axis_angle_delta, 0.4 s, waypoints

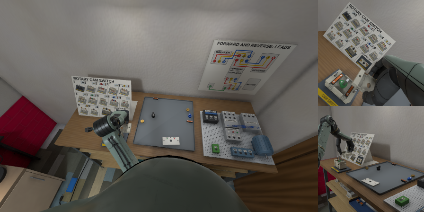R 424 318 145, 0 0 -100, 98 18 0, 51, tips 19 21 148, 27 91 150, 5 91 150, -16 85 145. Base. Camera 103 15 833, 60 13 -79, 21 -98 0

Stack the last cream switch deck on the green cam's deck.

position: -2.5 5.9 -0.8; rotation: 0.05 0.05 -1.00 4.9; gripper: 3.7; thumb: 0.0 1.4 -0.2; index: 0.0 -0.8 -0.1; middle: 0.0 -0.7 -0.1; ring: 0.0 0.0 0.0
base: 0.0 0.0 0.0
